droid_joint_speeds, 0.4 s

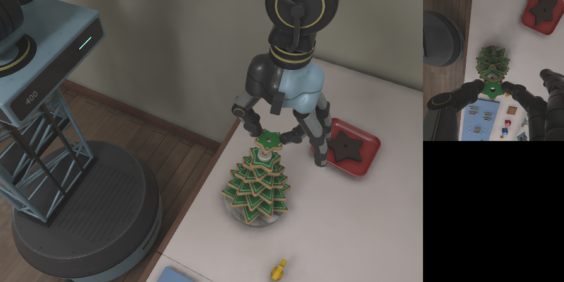R joints 3 25 5 102 -3 53 -1, 702 9 263, 0 0 -100, 100 8 0, 31, tips 0 -29 176, 30 95 176, 0 25 178, -30 94 176. Torso joints 505. Camera 746 -380 759, -23 54 -81, 92 39 0

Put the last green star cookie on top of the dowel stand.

[-0.01, 0.01, 0.00, 0.01, -0.01, 0.00, 0.01, 0.89, 0.000, 0.000, 0.000, 0.000, 0.000, 0.000, 0.000, 0.000, 0.000, 0.000, 0.000, 0.000, 0.000]
